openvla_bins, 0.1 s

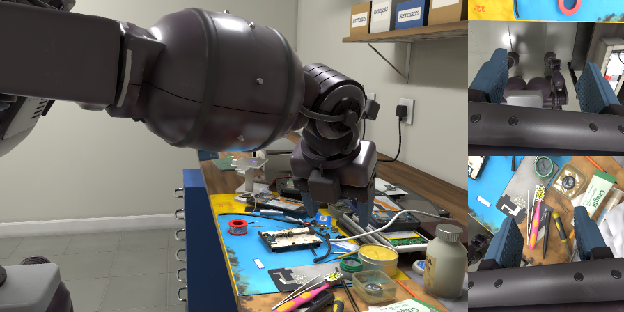R 144 68 556, 26 74 62, 86 12 -50, 60. L -50 -14 843, 14 96 22, -1 22 -97, 80. Camera 346, 0 -97 -23

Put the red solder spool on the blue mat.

done
